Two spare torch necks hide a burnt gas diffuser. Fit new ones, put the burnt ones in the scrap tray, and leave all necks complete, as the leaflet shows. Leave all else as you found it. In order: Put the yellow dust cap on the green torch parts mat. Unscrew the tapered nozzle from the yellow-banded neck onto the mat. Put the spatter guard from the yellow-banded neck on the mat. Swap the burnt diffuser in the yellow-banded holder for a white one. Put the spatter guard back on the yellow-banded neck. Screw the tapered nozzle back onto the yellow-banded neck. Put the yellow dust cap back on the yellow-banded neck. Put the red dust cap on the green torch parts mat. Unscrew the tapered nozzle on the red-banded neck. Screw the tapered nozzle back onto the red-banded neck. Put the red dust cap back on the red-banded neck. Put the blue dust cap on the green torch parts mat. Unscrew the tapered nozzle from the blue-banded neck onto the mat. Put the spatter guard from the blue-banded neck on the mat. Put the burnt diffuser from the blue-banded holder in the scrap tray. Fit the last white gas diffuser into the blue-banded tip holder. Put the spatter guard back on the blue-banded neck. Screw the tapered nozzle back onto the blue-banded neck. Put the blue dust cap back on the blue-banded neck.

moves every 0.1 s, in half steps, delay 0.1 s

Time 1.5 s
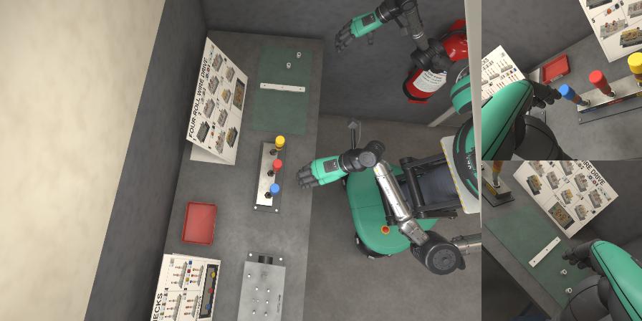C573 R597751436500600500401499487096t515488623i521606624m504606625r487607622l472604602e671768437 L554748317500600500599500514096t515512623i521394624m504394625r487393622l472396602e626730256

hold
B502500499
B506501496
B511501493
R496500499 L496502499 B517502490
B523502486
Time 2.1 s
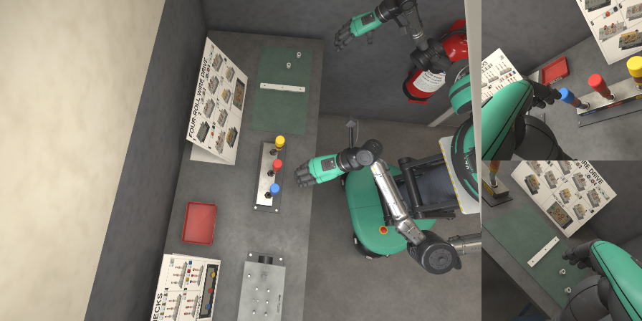C573 R595750437499600500401499488096t515488623i521606624m504606625r487607622l472604602e670768437 L552748318500600500599500513096t515512623i521394624m504394625r487393622l472396602e623730256

B528503483
B532503480
B536503478
B539503476
B541504475
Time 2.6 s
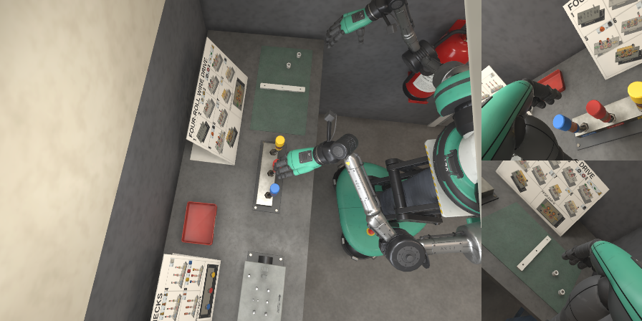C573 R587750440499600500400499495096t515488623i521606624m504606625r487607622l472604602e662768436 L535748325500600500600500506096t515512623i521394624m504394625r487393622l472396602e604731258

B542504474
B542504474
B542504475
B541503475
B538503476
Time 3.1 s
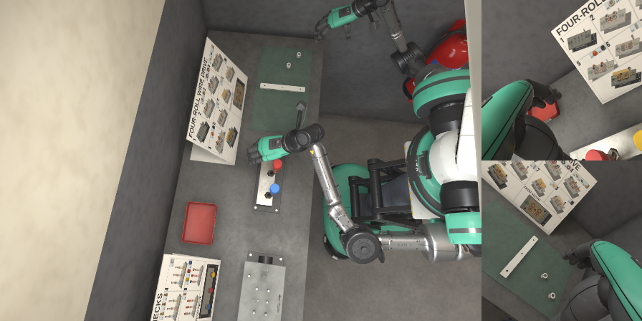C573 R575751447500600500400500506096t515488623i521606624m504606625r487607622l472604602e649768434 L512748337500600500600500495096t515512623i521394624m504394625r487393622l472396602e571730264

B535503479
B531503481
B527503484
B521502487
B516501490
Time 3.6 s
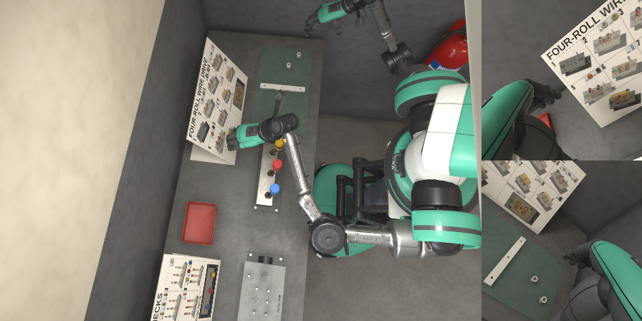C573 R568751451500600500401500512096t515488623i521606624m504606625r487607622l472604602e642768434 L498748346500600500599500489096t515512623i521394624m504394625r487393622l472396602e555730268

B510501493
hold
hold
hold
hold
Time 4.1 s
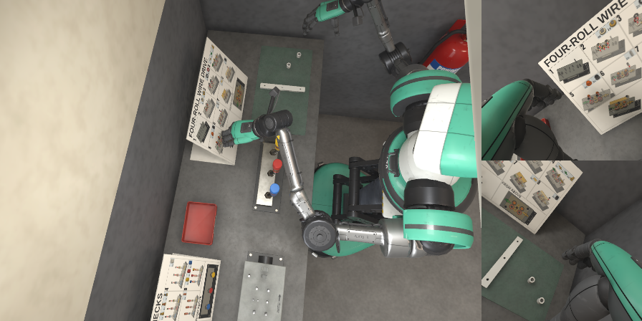C573 R568751452500600500401500514096t515488623i521606624m504606625r487607622l472604602e639768434 L495748348500600500599500487096t515512623i521394624m504394625r487393622l472396602e549730270

hold
hold
hold
hold
hold
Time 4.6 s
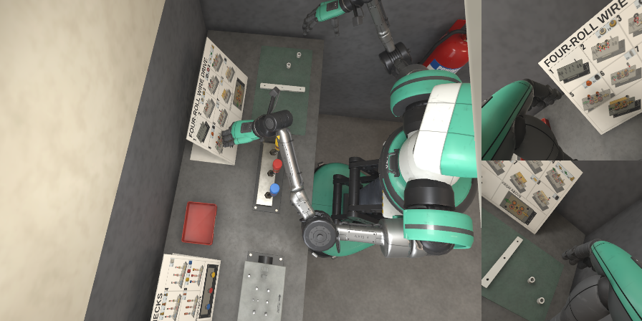C573 R568751452500600500401500514096t515488623i521606624m504606625r487607622l472604602e639768434 L495748348500600500599500488096t515512623i521394624m504394625r487393622l472396602e549731270

Rr500499500
Ri501500500m501500500r500480501l501492504
Ri502500500m502500500r501448487l503463506
Rr502437457l507439486
Ri502500500r502457447l506446460
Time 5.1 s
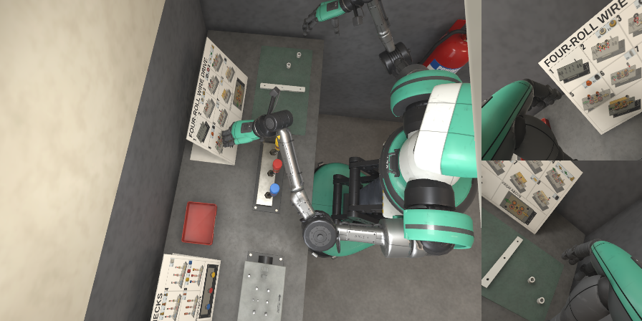C573 R568751452500600500401500514096t515488623i522605624m505606625r488569617l473580609e639768434 L495748348500600500599500488096t515512623i521394624m504394625r487393622l472396602e549731270

Rr502485460l505472455
Rr501499486l501496473
Rr500500498l500500491
R499500497t500502501i500494501m500497500r500500497l500501495 L501500498
R493498485t500508501i500489501m500492500e509492504 L501500485502504501500
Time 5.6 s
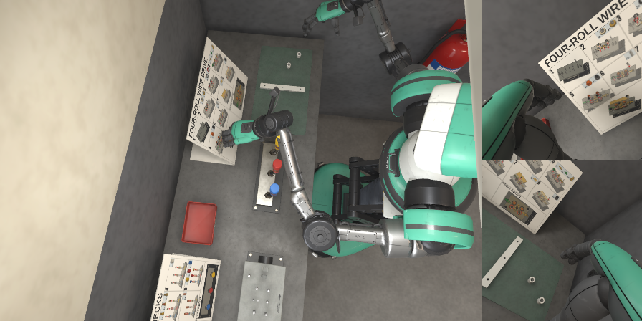C573 R568751452500600500401500514096t515488623i524605624m506606625r490540569l479539563e639768434 L495748348500600500599500488096t515512623i521394624m504394625r487393622l472396602e549731270

R487498472t500511501i500486501m500488500e520484510 L503500469503510503500
R481498459t500512501i500488500m500488500e521480512 L503498452505516504500
R477500448t500512500i500490500m500488500 L503498441505518504500
R473498436t500511500i500496500m500490500 L502496432504522506500
R469498429t500505500i500497500m501495500 L502500426504524506500
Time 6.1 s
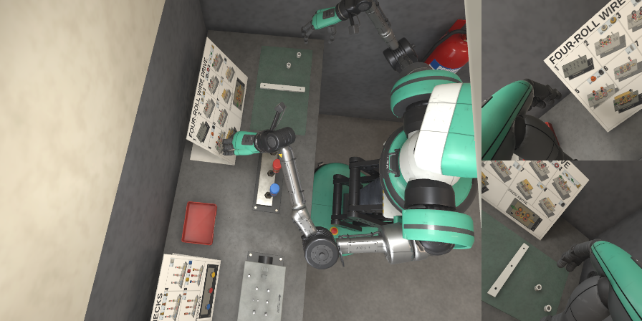C573 R563751443500600500401500514069t515504625i524586626m506589625r490540566l479539560e643764436 L496748338497600503597504476096t515512623i521394624m504394625r487393622l472396602e550734259

R469496424t500505500i500497500m500498500 L503498420506526507500
R469494424t501520498i499488499m500491498r500501498l500500498 L503494418508528507500
R467494423t500506500i500498500m500497500r500501500l500500499 L506494417508528507500
R468496422t500497500i500503500m500501500l501500500e483454523 L506496417506528507500
R468498422m500504501r500500501 L508500417507528505500
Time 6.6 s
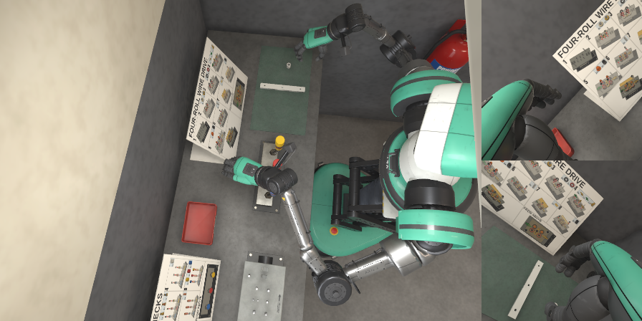C573 R554750423500600500401500514047t516518624i523579625m506581625r490541565l478539559e638759440 L497747317491599511587513453096t515512623i521394624m504394625r487393622l472396602e557740235

R467498423l500500501 L509504420507526505500
R468500426 L512506423506524507500e555502427
R471502429 L514508428506524507500
R472504432e448474502 L521512429507526505500
R467504428 L524516426507528505500
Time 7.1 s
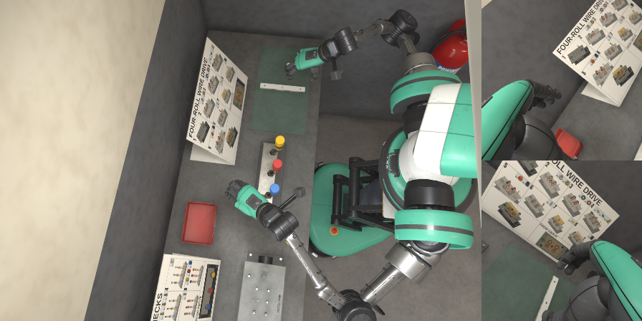C573 R546750403500600501401500514059t515510624i524584625m506584625r490541566l478539560e632740446 L500749297488598519573521435096t515512623i521394624m504394625r487393622l472396602e571742215

R464508420 L526522426509528505500
R466512419 L529526428509528505500
R468514420 L533528429506528507500
R470514420 L538528433506528507500
R472516421e429514456 L541532436507528505500
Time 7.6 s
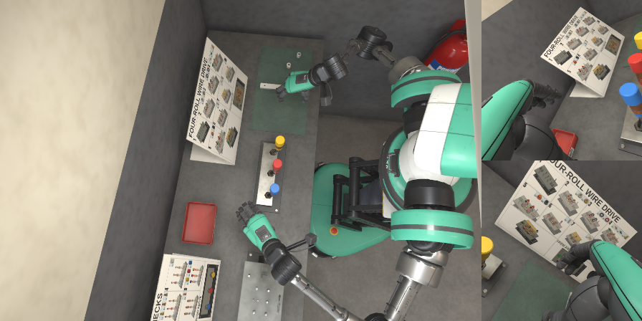C573 R537754380500600500401500514059t515510624i524584625m506584625r490541566l478539560e605750436 L509755277488595529550531419096t515512623i521394624m504394625r487393622l472396602e593738199

R474520422 L543536437507528505500
R475522424 L542536439507526505500
R476524427 L540534445507524505500
R477518436e457500462 L535528451507522505500
R481510448 L531526458505520504500
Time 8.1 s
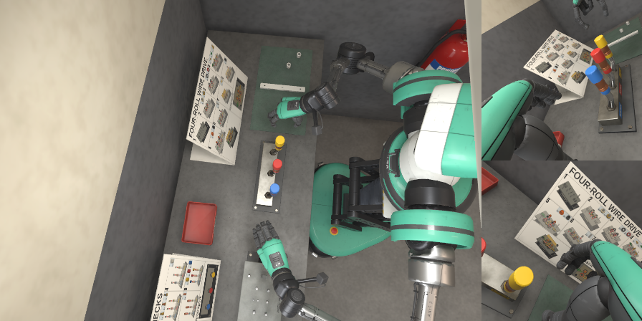C573 R531759362500600500401500514059t515510624i524584625m506584625r490541566l478539560e592753426 L519763263489593536531538413096t515512623i521394624m504394625r487393622l472396602e605725194

R485506460 L525518467503516503500
R489506468 L520514475501512503500
R492504482 L512508485502506501500
R498502493
hold
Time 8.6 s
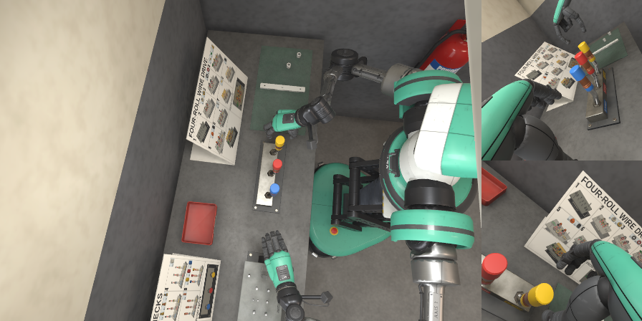C573 R527760354500600500401500514059t515510624i524584625m506584625r490541566l478539560e585753419 L523767257491591540521541411096t515512623i521394624m504394625r487393622l472396602e608718193

hold
hold
hold
R500512500
R500524500
R500532500
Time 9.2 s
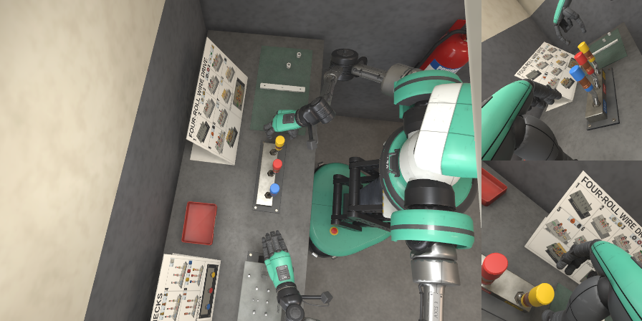C573 R528762354500600500401500514059t515510624i524584625m506584625r490541566l478539560e586754419 L524767257491591540521541411096t515512623i521394624m504394625r487393622l472396602e608718193

R500534500
R502534501
R503534499e512508509
R501528498
R500520500
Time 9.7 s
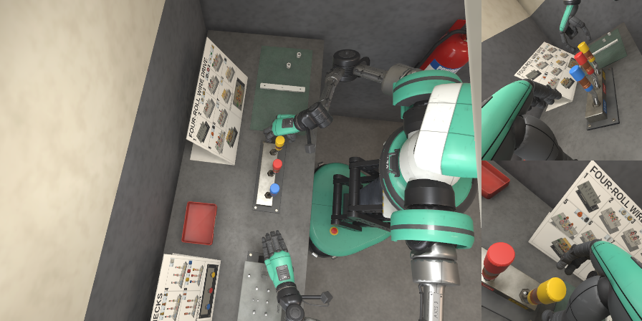C573 R528770354500600500401500513059t515510624i524584625m506584625r490541566l478539560e589756420 L524767257491591540521541411096t515512623i521394624m504394625r487393622l472396602e608718193

R500510500
hold
hold
hold
Rt500506500i500495500m500495500
hold
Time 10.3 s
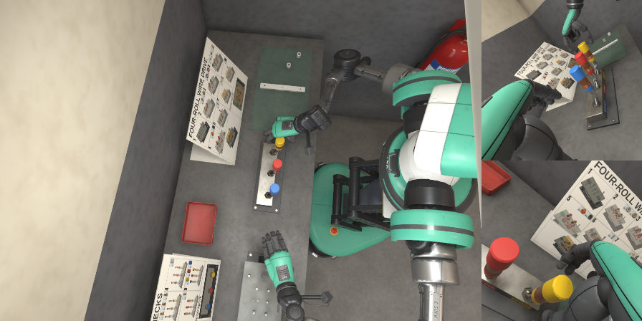C573 R528773354500600500401500514059t515510624i524584625m506584625r490541566l478539560e589757421 L524767257491591540521541411096t515512623i521394624m504394625r487393622l472396602e608718193

Ri500495500m500495500
Rt500504500i500495500m500495500
Rt500504500i500495500m500495500
Ri500495500m500495500
Rt500504500i500495500m500495500
